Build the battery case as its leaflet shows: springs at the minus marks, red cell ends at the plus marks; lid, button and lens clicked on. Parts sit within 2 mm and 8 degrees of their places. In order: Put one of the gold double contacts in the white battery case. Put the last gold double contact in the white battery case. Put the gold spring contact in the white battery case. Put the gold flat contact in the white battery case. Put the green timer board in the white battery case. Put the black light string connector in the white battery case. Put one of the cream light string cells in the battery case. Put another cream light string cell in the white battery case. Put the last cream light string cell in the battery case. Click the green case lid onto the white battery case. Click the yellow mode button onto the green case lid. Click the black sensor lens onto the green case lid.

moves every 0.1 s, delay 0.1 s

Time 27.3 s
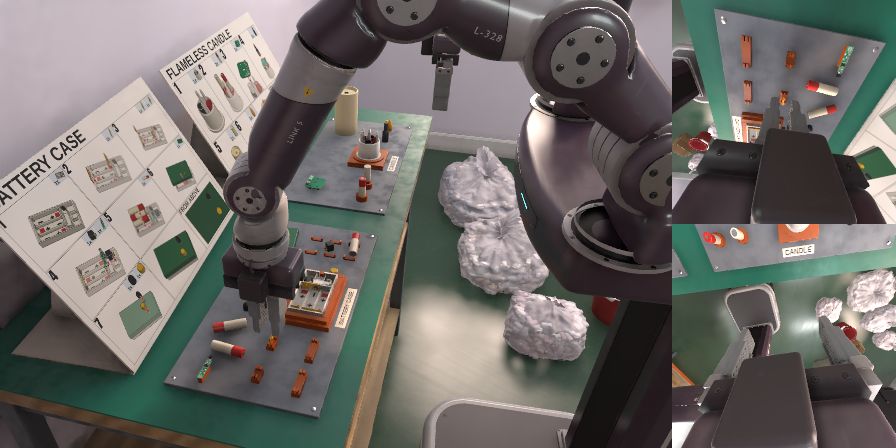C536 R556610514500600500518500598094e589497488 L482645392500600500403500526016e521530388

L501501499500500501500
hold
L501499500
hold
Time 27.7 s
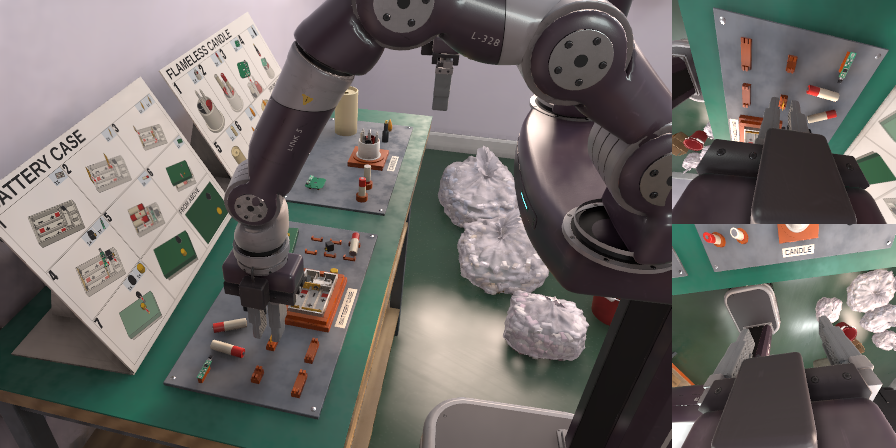C536 R556610514500600500518500598094e589497488 L482647392500600500403500524016e520531388

L500502500
L500507501
L500509501
L500508501
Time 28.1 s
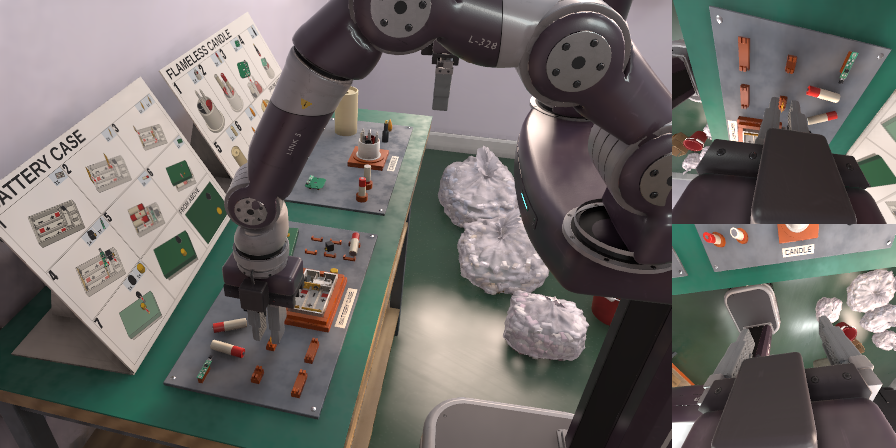C536 R556610514500600500518500598094e589497488 L481649392500600500403500525016e520532388

L500505500
L501502500
L501500500500500500484
L501499500
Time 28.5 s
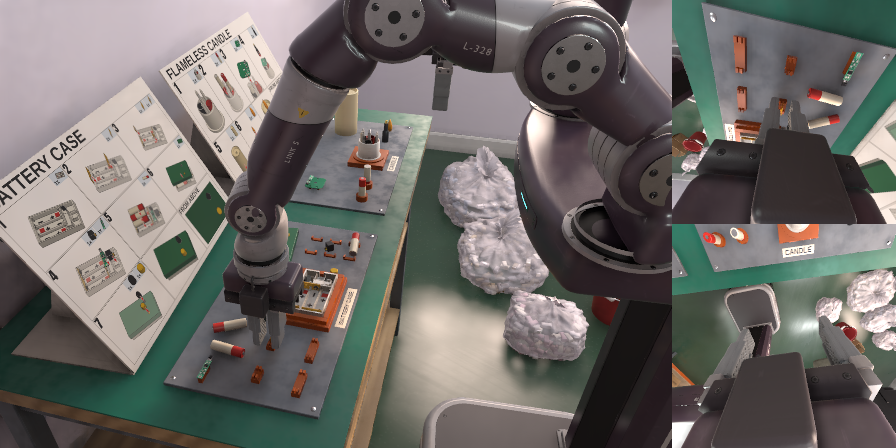C536 R556610514500600500518500598094e589497488 L481651392500600500403500525016e519535389

hold
hold
L500496500
L500490500
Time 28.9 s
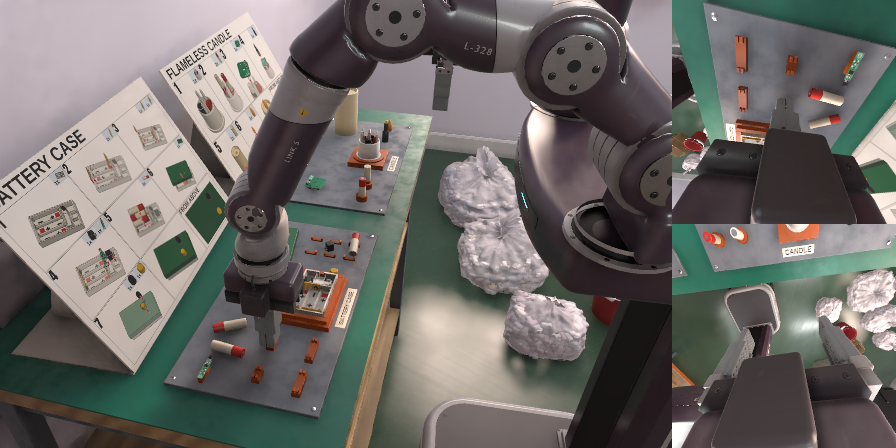C536 R556610514500600500518500598094e589497488 L481650392500600500403500525000e519534389

L502483503500506501500
L507479509500517500500
L513481516500529500500
L516487522500539500500
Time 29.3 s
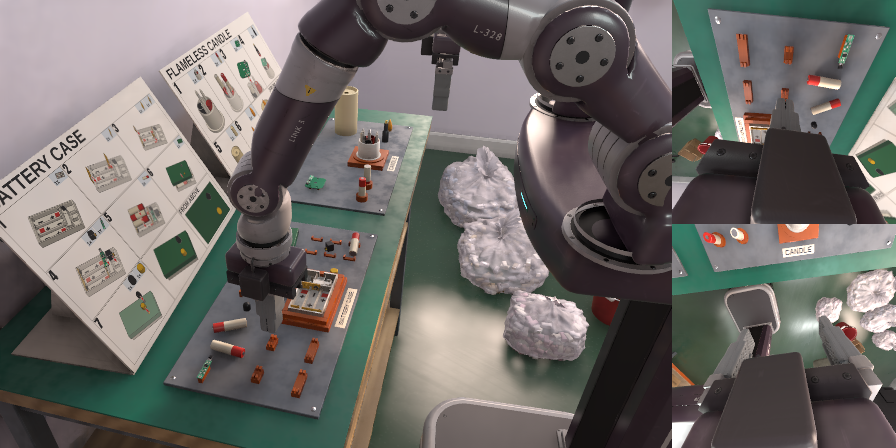C536 R556610514500600500518500598094e589497488 L483644395500600500408500540000e521530390

L518494525500544500500
L519497526500546500500
L519499525500546500500
L518500524500545499500
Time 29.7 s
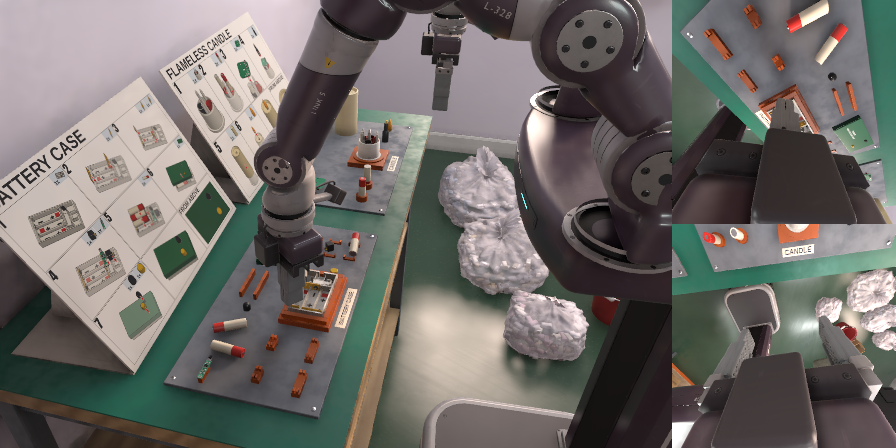C536 R556610515500600500518500598094e589497488 L490642405499600500449500586000e526525396

L517500524500545499500
L516499525500544500500
L515502522501536500500
L512506517501522499500
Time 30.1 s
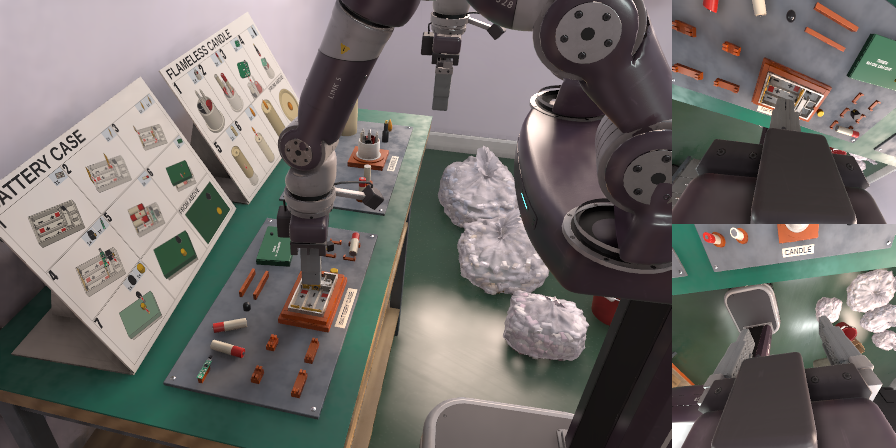C536 R556610515500600500518500598094e588497488 L497642417500600500516500599000e530524404

L508508511500510500500
L504507505500503500500
L503505501
hold
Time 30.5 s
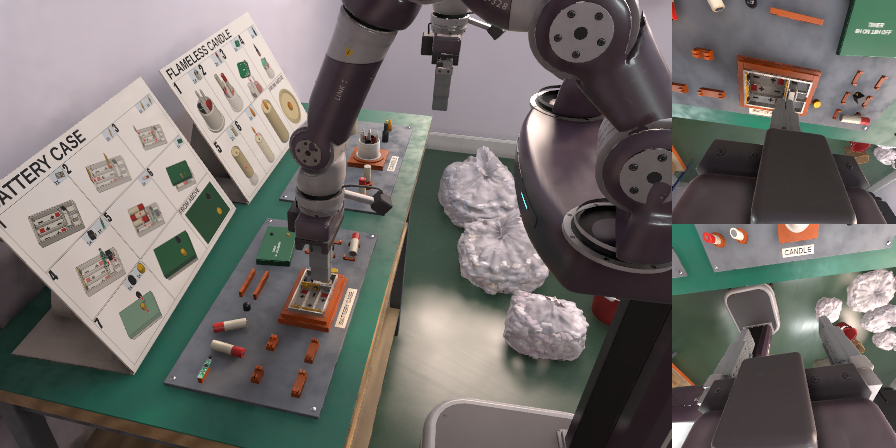C536 R556610515500600500518500598094e588497488 L499645420500600500525500597000e529526407

hold
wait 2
L501500499
L502502499
L502503498
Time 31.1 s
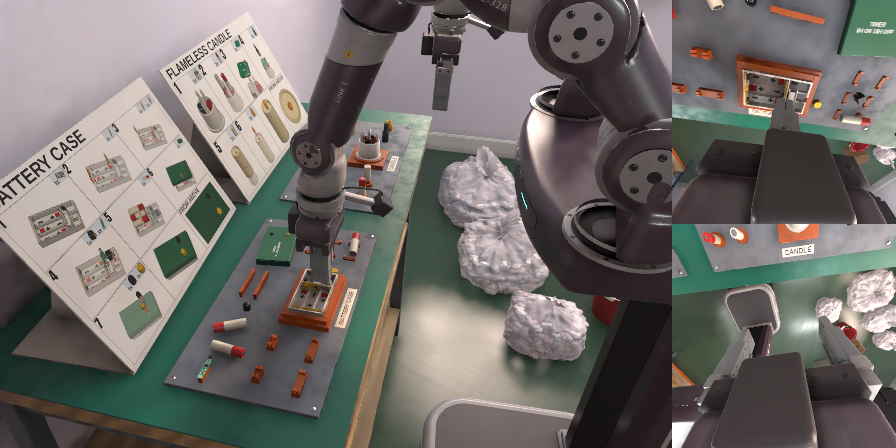C536 R556610515500600500518500598094e589497488 L499646420500600500525500597000e529526407

L501503499
L501503499
L501504500
L501504500
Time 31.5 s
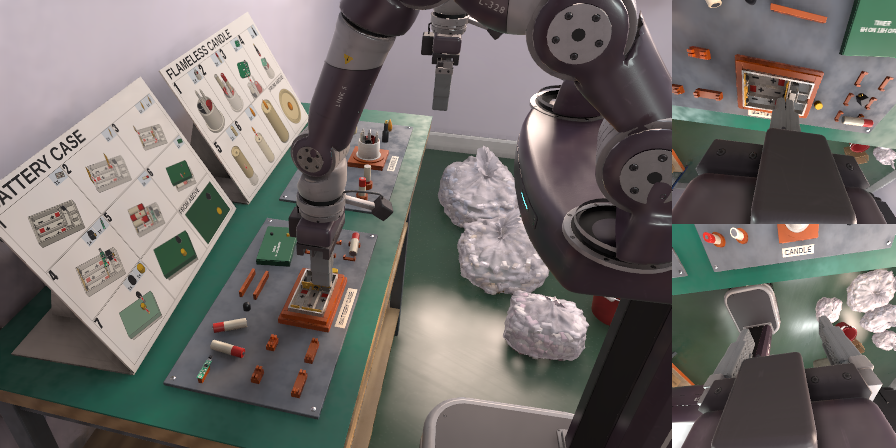C536 R556610515500600500518500598094e589497488 L500647419500600500525500597000e529527407

hold
hold
hold
L501500499500499500514
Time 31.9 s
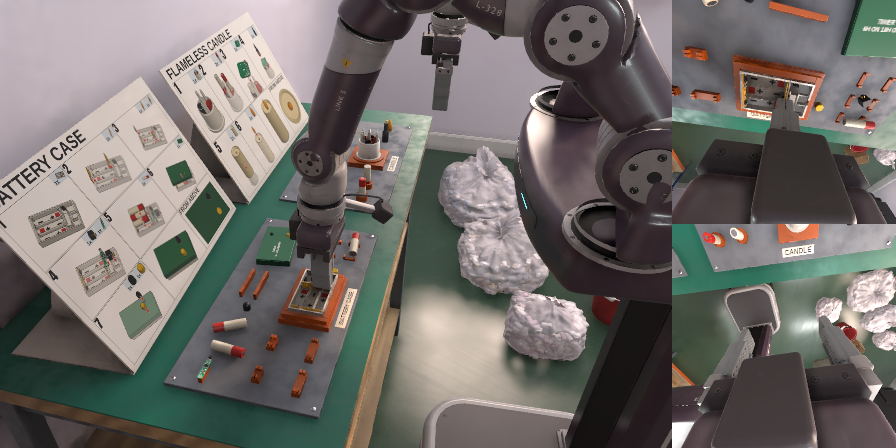C536 R556610515500600500518500598094e589497488 L500648420500600500525500597000e528528408

L501500499500499500508
hold
hold
L500497500
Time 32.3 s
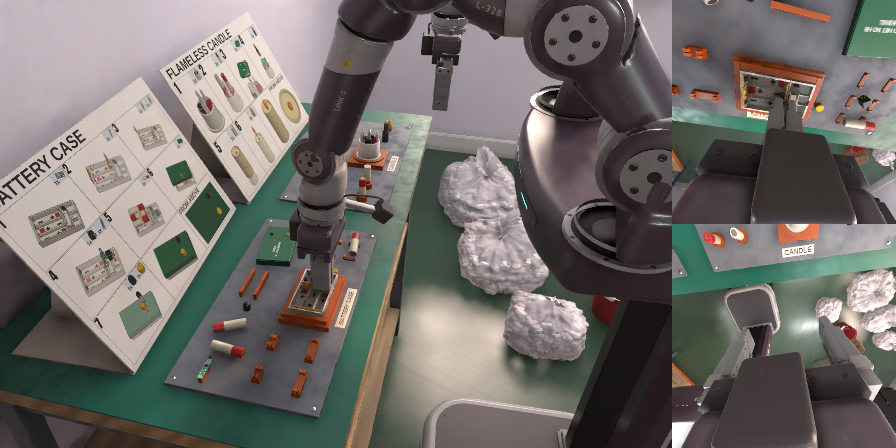C536 R556610515500600500518500598094e589497488 L500649420500600500524500597006e528529408

L500494499
L498491496500502500508
L492489490500505500500
L484490484500515500500
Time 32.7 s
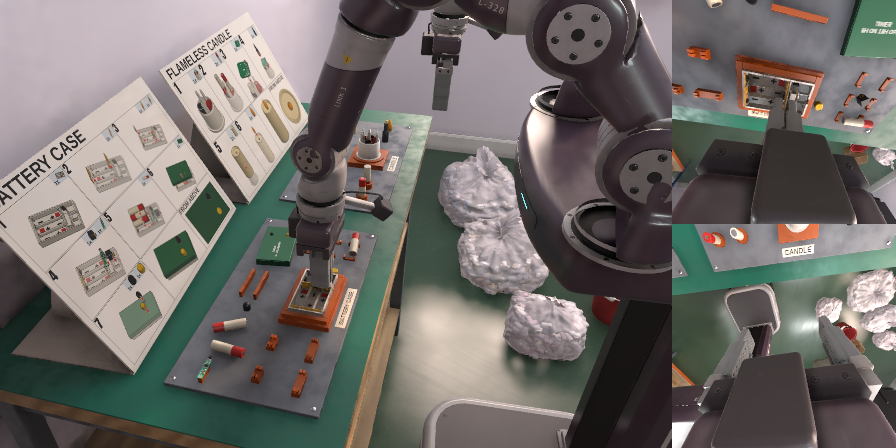C536 R556610515500600500518500598094e589497488 L499647419500600500525500597010e529527407

L474493477500529500500
L469496472500539500500
L468498470500544500500
L468499470500544501500
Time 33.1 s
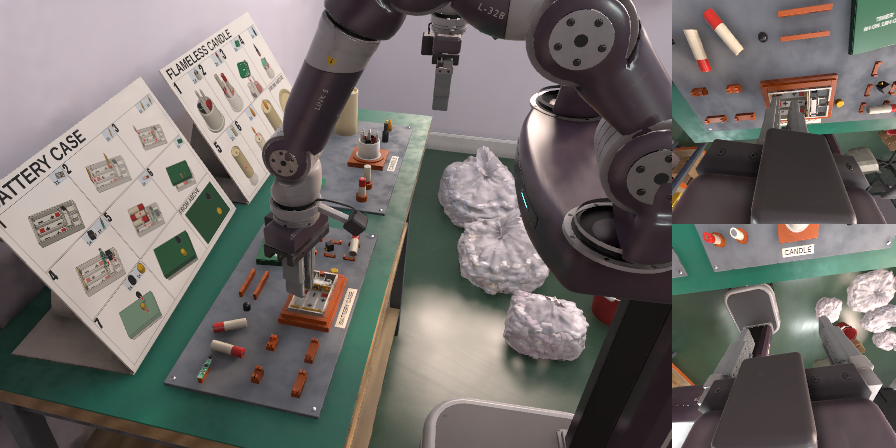C536 R556610515500600500518500598094e588497488 L490644410501600500558499581014e525528400

L467499470500545501500
L467499470500545501500
L468500470499545501500
L469501471499541501500
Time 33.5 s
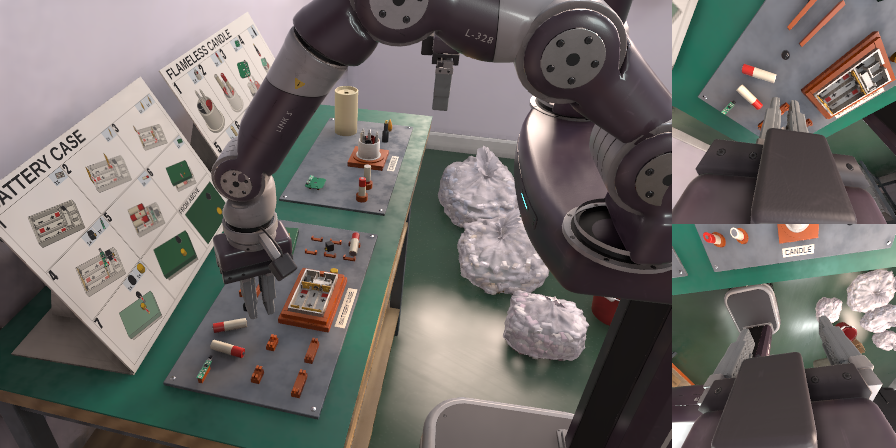C536 R556610515500600500518500598094e589497488 L476643398501600501595499530014e520533392

L471501474500535501500
L476503479500525501500
L483505485499514501500
L491507491499505501500
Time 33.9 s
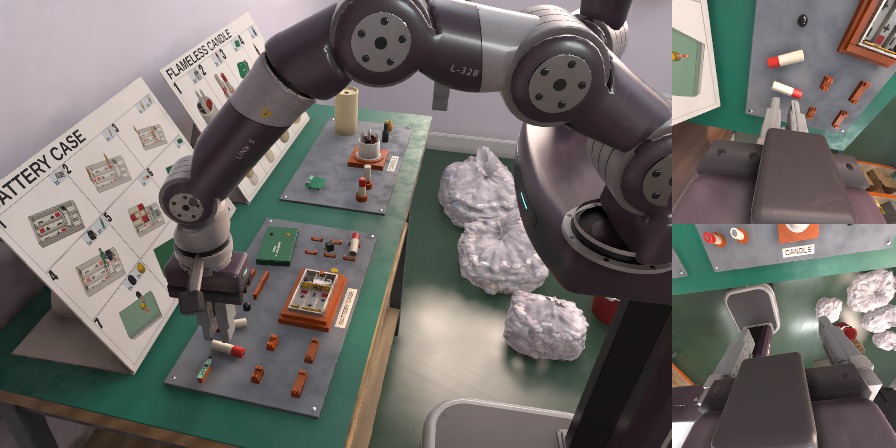C536 R556610514500600500518500598094e589497488 L464644387501600501598499480014e515540385

L497507496
L500505499500500501500
hold
hold
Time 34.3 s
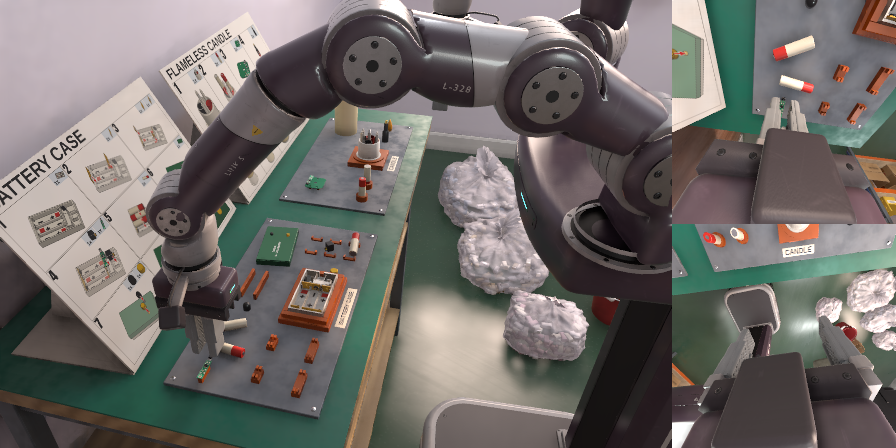C536 R556610514500600500518500598094e589497488 L461647385500600500597500476014e513544384

hold
L501506501
L500512501
L500512501500501500500
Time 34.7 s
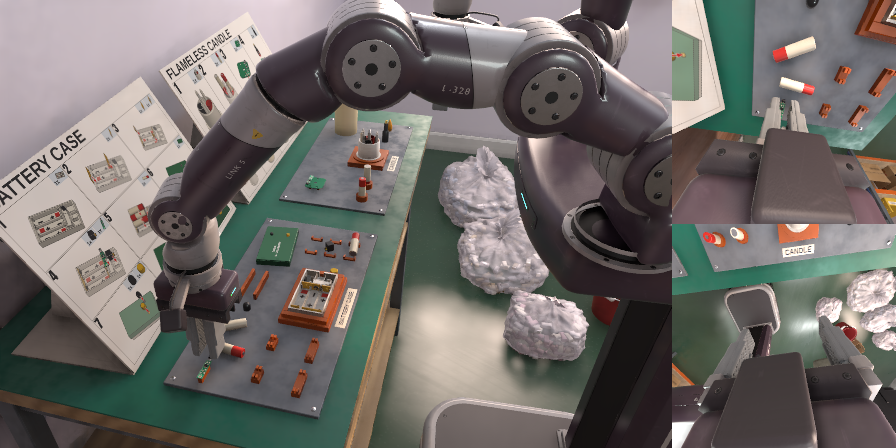C536 R556610514500600500518500598094e589497488 L461649385500600500597500476014e513544384

L500507501
hold
L502500500500500500495
hold
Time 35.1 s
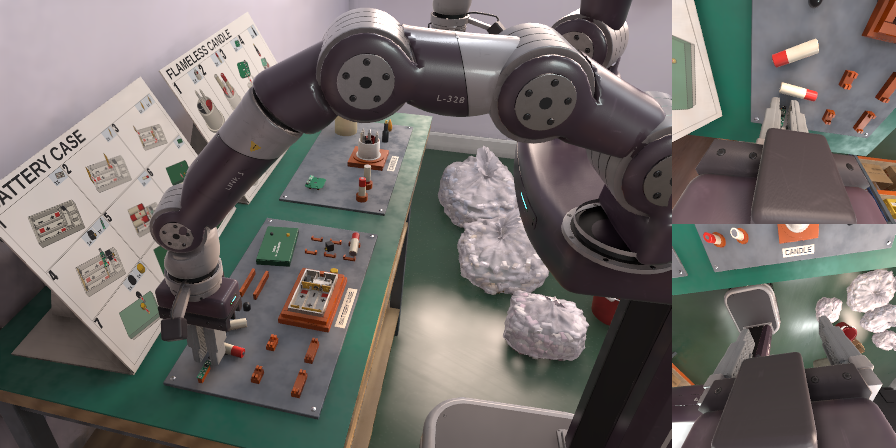C536 R556610514500600500518500598094e589497488 L461652386500600500597500475012e512547384

hold
L500499499500500501497
hold
L501499500
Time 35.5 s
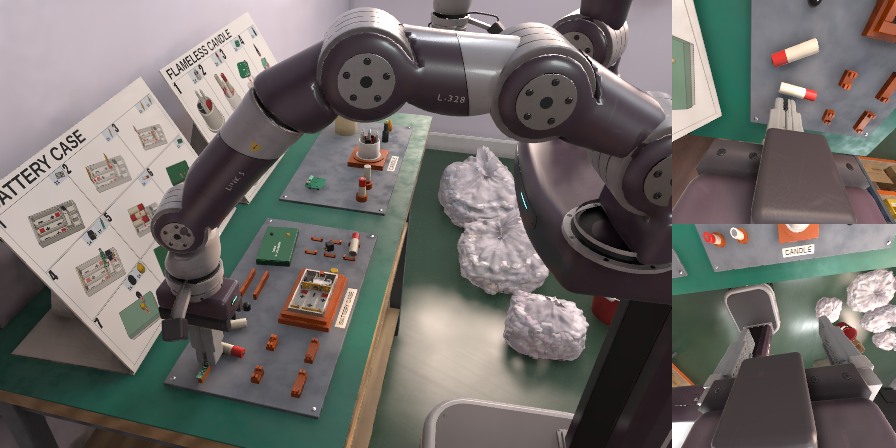C536 R556610514500600500518500598094e589497488 L461652385500600500597500475005e512547384

L501498500
L501494500500500500497
L501488500500499500500
L505481504500494500500
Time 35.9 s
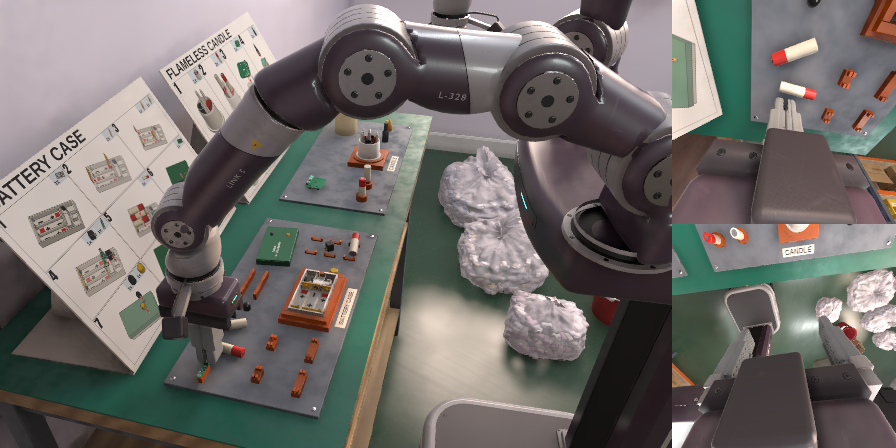C536 R556610514500600500518500598094e589497488 L461650385500600500597500475004e513545384

L510477510500488500504
L518481520500476500500
L525488528500464499500
L529495533501457499500
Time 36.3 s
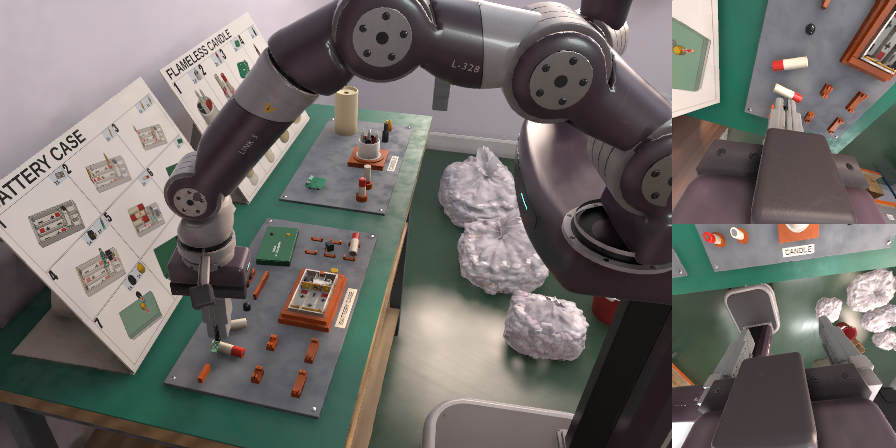C536 R556610514500600500518500598094e589497488 L466643391499600500600501500005e516538387

L529498535501456499500
L530499535501456499500
L530499535500456499500
L530499535500456499500
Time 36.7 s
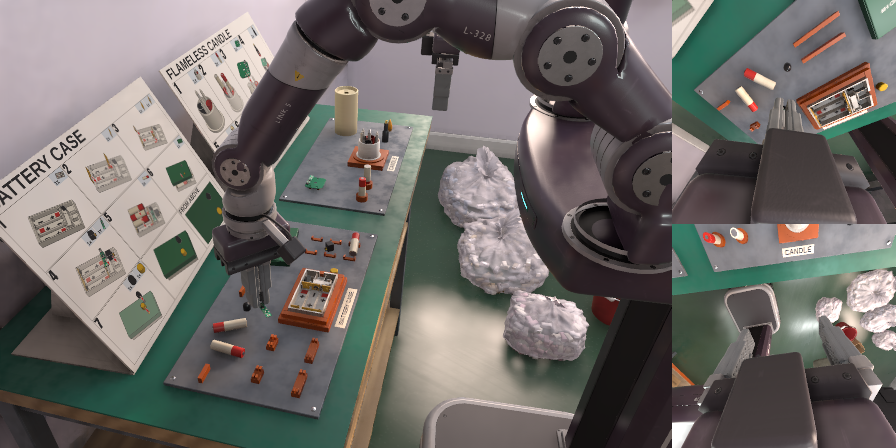C536 R556610515500600500518500598094e589497488 L478643406499600500580501560005e521532395

L531500533501458499500
L528500530501463500500
L524501526501471500500
L518504519501482500500
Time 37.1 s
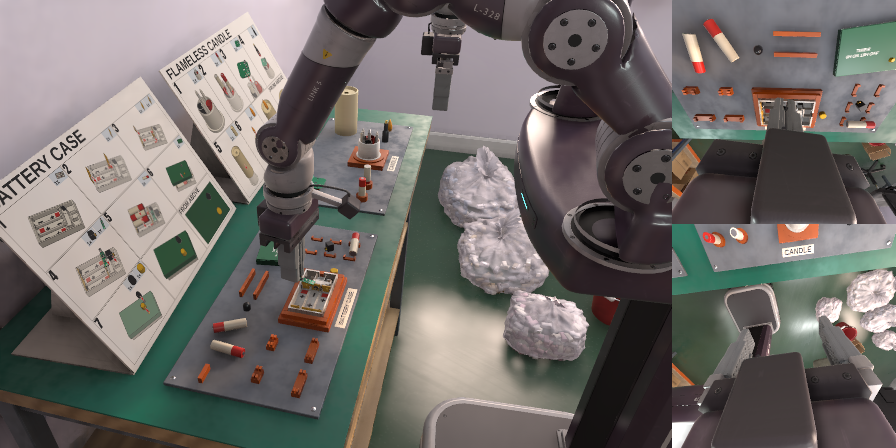C536 R556610515500600500518500598094e589497488 L489643419499600500535501594005e526528404

L512507512501492499500
L507508505
L503507501500499500500
hold
